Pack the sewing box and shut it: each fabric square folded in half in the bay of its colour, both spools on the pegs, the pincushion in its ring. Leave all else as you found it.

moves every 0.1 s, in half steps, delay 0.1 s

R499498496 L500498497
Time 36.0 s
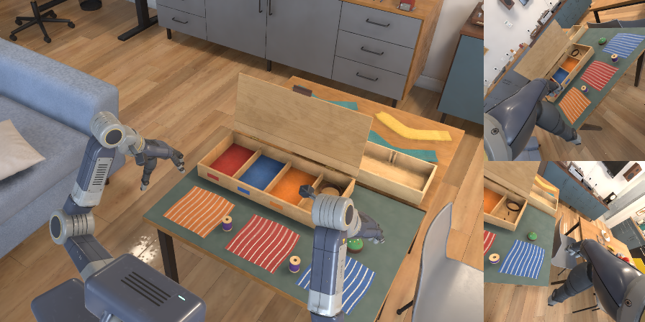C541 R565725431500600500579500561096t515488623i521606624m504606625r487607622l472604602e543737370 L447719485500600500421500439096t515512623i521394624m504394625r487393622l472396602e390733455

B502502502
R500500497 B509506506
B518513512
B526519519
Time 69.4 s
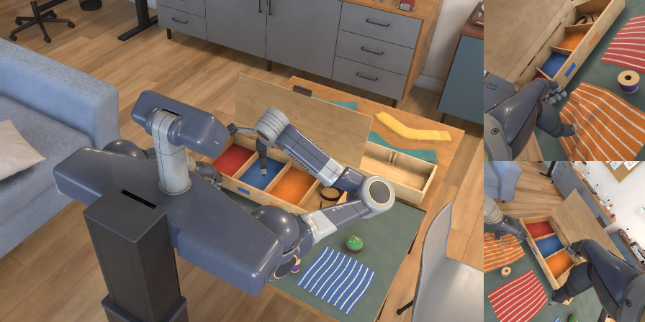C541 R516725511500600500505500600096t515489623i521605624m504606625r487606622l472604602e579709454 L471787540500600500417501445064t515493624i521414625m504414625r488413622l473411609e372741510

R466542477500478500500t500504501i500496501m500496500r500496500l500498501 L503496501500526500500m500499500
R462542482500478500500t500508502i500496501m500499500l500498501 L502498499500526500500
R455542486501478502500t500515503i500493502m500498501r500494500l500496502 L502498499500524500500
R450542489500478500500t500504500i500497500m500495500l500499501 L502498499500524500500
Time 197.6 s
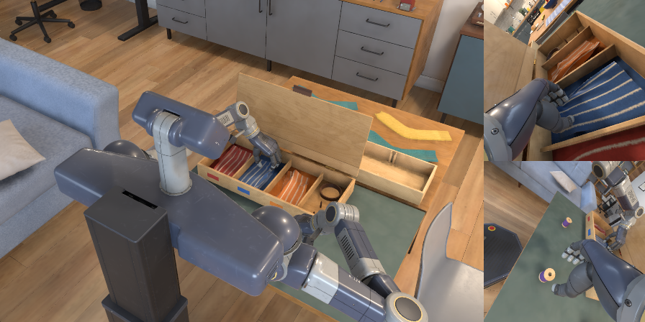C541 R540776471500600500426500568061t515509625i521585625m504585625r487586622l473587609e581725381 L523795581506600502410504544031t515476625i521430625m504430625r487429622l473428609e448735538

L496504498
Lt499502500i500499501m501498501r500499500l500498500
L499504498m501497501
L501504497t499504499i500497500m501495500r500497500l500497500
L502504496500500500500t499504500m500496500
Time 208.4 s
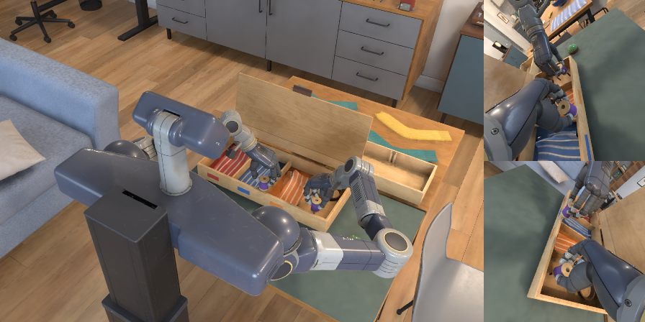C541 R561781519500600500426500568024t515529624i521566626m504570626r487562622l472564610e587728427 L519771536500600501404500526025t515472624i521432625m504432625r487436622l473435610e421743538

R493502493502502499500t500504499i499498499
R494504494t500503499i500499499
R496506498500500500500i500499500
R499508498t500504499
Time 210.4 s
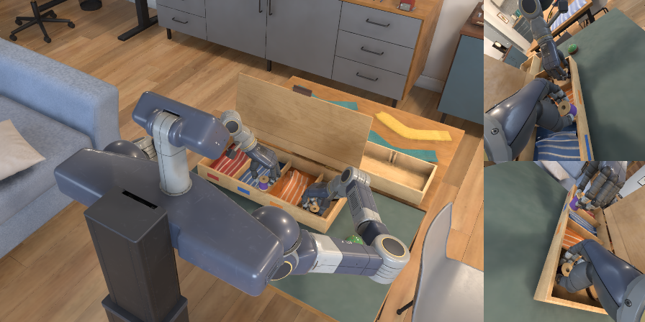C541 R560791518500600500427500568023t516529624i521565625m504569625r487562622l472564610e586733426 L519771536500600501404500526025t516473624i521432625m504433625r487436622l473435610e421743538

Rm500496499
R500500500
hold
hold
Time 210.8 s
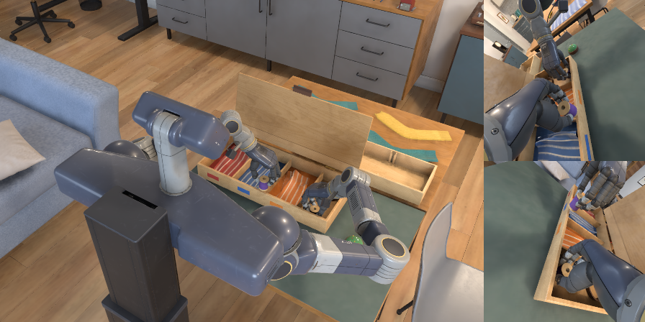C541 R560790518500600500427500568024t516528624i521565625m504569625r487562622l472563609e586733426 L519771536500600501404500526026t515473624i521432625m504432625r487436622l473435610e421743538

hold
Rt499507499 Lt502489498m500503499
Rt499503500i500499500m500498500
Rt500499500i500501500m500501500 Lt502490498
R500498500r500501500l500501500 Li500507498m500502499
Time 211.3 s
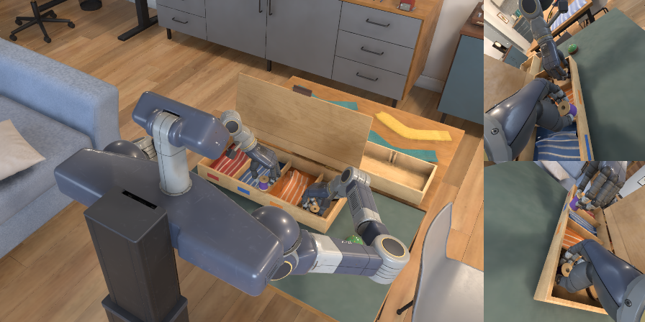C541 R560790518500600500427500568024t516528625i521565625m504569625r487562622l472563609e586733426 L519771536500600501404500526026t515473625i521432625m504432625r487436622l473435610e421743538

R501492502t500499500i500502500m500502500r500502500l500502500 Lt501492498i500506498
R501484502t500498500i500503500m500503500r500504500l500504500
R497472499t499494500i500506500m500505500r500508500l500508500
R496464498t499489500i500510500m500506500r500514500l500515500 L501498497t501489497i499508498
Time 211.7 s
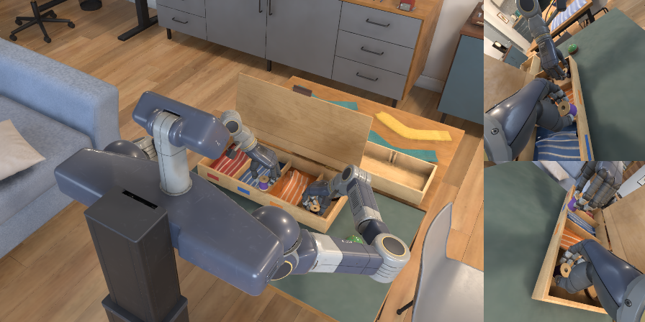C541 R560788519500600500427500568030t516525625i521569625m504572625r487565622l472566610e586732427 L519771536500600501404500526026t515473625i521432625m504432625r487436622l473435610e421743538

R500462496t499492500i500507500m500504500r500511500 L512498500t501487497
R503464493r500507500l501507499 L526500500t501486496i499510498m500504499r500502500l500501500
R510464489e507478496 L540502500i500510498
R515464483t500498500i500503500m500502500r500503500l500502500 L552502500
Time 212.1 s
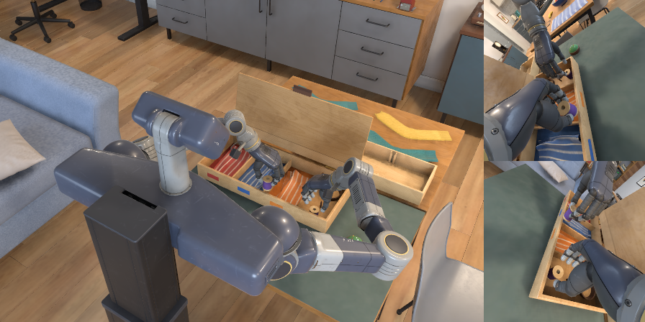C541 R561781518500600500427500568045t515517625i521576625m504577625r487577622l472579609e587729426 L522771536500600501404500526025t515473624i520432625m504432625r487437622l473435610e424742538

R522472474501506497500t500496500i500504500m500503500r500504500l500504500 L557500499499498498500t501487497m501504499
R528480466502514496500t500497500l500503500 L556500498
R536486460502520496500t500493500i499507500m500507500r500507500l501505500 L556502495
R542490454504522495500t500497500i499503500m500503500r500503500l500503500e502490440 L557502492
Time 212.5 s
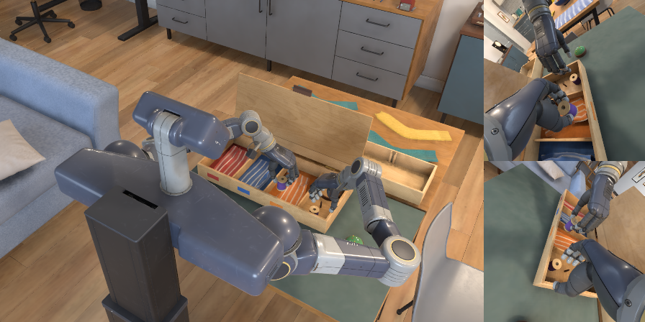C541 R566775513502600501430500572051t515514625i522580625m504580625r487580622l472583609e589726419 L534772537500600500403500526025t515473624i521432625m504432625r487438622l473436610e435740539

R544494453504522495500t500490500i500509500m500510500r500509500l500508499e501490438 L559502493t501489497i499509498m500503499
R543496456503522493500t500497500i500503500m500503500r500503500l500503500 L563502491e562480493
R540500458501520494500t500490500i500510500m500510500r500510499l500508498 L565500489500500500500t501490498i499508498
R539502461502518496500t500496500i500504500m500504500r500504499l500502500 L565498489
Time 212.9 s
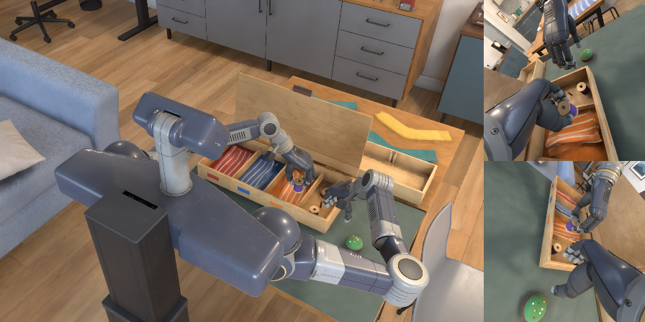C541 R576774504506600503443501582067t515506625i521588625m504588626r487588622l472590609e589724405 L548773535500600500403500526025t515473624i521432625m504433625r487438622l473436610e448737538

R535510461502518496500t500489500i500511500m501511500r500511500l500509496 L561502487
R532514461502516496500t500495500i500504500m501504500r500504500l500504498 L553504487
R528514466502514496500t500491499i500505500m500509499r500509500l500508496 L543506489
R524512470502512496500i500505500e489504469 L533508493t501491498
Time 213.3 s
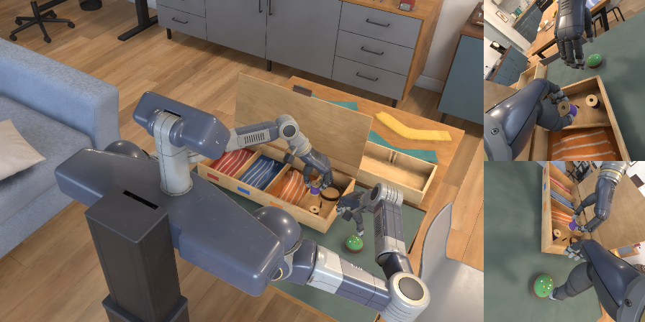C541 R585777494510599504456501590086t515496625i521597626m504597626r487598622l472598606e586726394 L563774532499600500403500526026t515473625i520432625m504433625r487438622l473436610e461733533

R516510480502508496500t500494499i500507499m500507500r500506500l500504498e493500478 L523520495i500507498m500502499
R510506486501506497500m500503500l500502499 L514528496
R505502492 L505528497
L501520497t501490498
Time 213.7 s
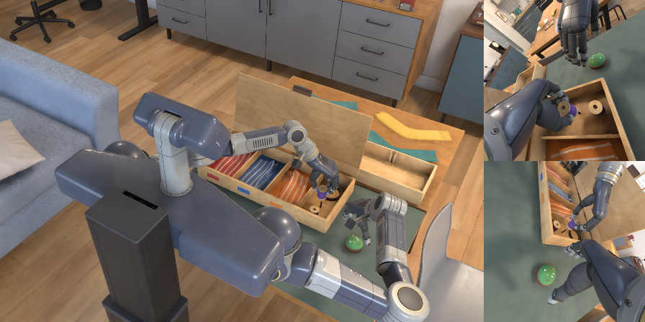C541 R589779490512599505462500593096t515490624i521604625m504604625r487604622l472603603e584726389 L568779531500600500403500526026t515473625i521432625m504433625r487438622l473436610e467733530

L499510498t501488497i500508498
Lm500503500
hold
hold
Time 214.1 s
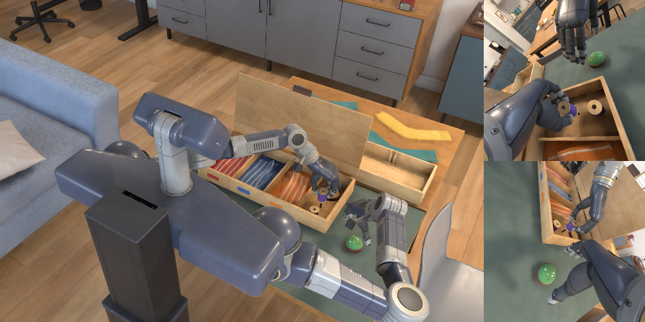C541 R589779490512599505462500592096t515490624i521604625m504604625r487605622l472603603e584726388 L568781531500600500403500526025t515473624i521432625m504432625r487438622l473436610e467735529

hold
Lt501490498
R497498502 L496498500t501491498i499507499
Lm501502499
Lt501492498
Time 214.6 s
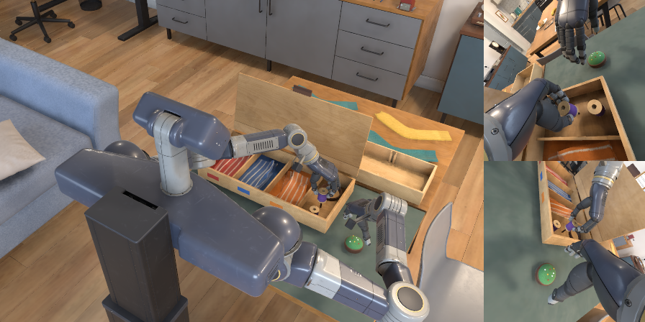C541 R589779490512599505462500592096t515490624i521604625m504604625r487605622l472603603e584726389 L568781531500600500403500526026t515473625i521432626m504433626r487438622l473436610e467735529

Lt501493498i500506498
Lt501494499i500505499
Lt501494499m500501500
L496502498t501490498i499506499m500502500
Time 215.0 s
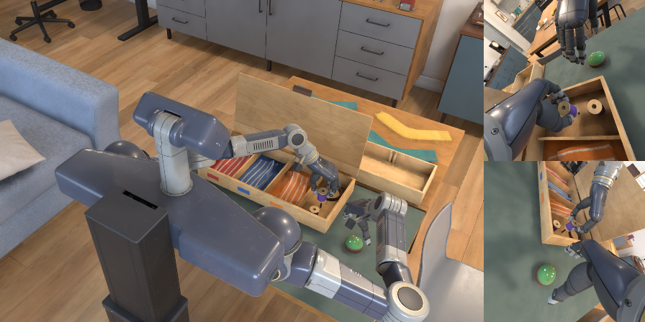C541 R589779490512599505462500592096t515490624i521604625m504604625r487605622l472603603e584726389 L568781531500600500403500526026t515474624i521433625m505433625r487438622l473436610e467735529

L498504497t501489497i499507498m500502499
L498506497t501490498
L496508498t501492498i500506498
L497510499t501491498i500507498
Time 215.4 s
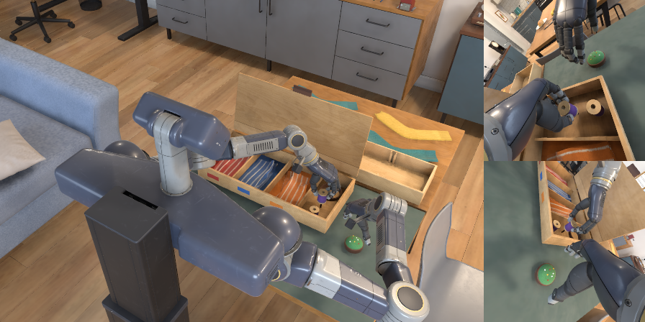C541 R589779490512599505462500592096t515490624i521604625m504604625r487605622l472603603e584726389 L568782531500600500403500526026t515473624i521432625m504432625r487438622l473436610e467735529

L497510499t501489497i500508498m500503499
L497508499t501486497i500509498
L497508499e500498500
L497510499i499509498m500504499e500498500
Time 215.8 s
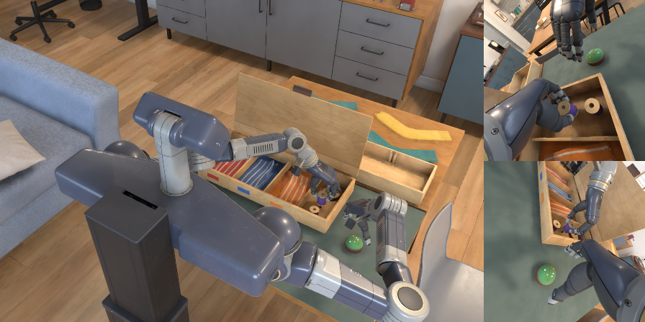C541 R589779490512599505462500592096t515490624i521604625m504604625r487605622l472603603e584726389 L568785531500600500403500526025t515473624i521432625m504433625r487438622l473436610e467737528

L496510500t501487497e501502497
L494510499t501489497i499508498m500504499
L496510498t501490497m500503499
L497510499t501492498i500507498
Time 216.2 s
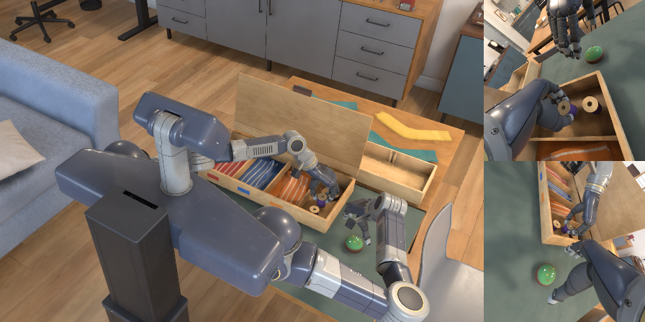C541 R589779490512599505462500592096t515490624i521604625m504604625r487605622l472603603e584726389 L568787531500600500403500526025t515473624i521432625m504432625r487438622l473436610e467737528

L497510499
L496508498t501490498i500508498
L496506498t501488497i499509498
L497506499t501487497
